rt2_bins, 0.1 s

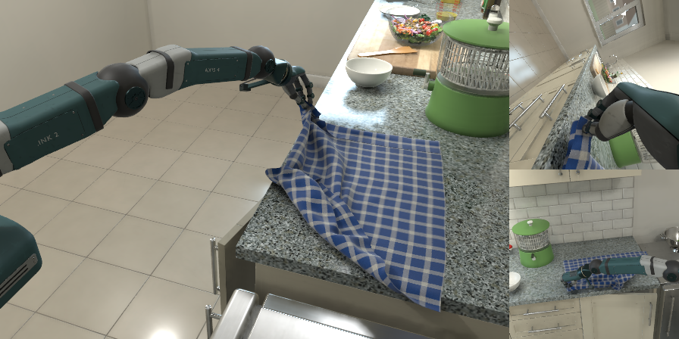R 839 -386 981, 23 -42 -88, 96 -7 28, 0, tips 15 35 125, 22 50 126, 3 49 125. Camera -310 -640 1523, 79 27 -55, 33 -94 1

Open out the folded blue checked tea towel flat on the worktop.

0 132 132 123 127 123 129 255 128 128 128 128 128 128 128 128 128
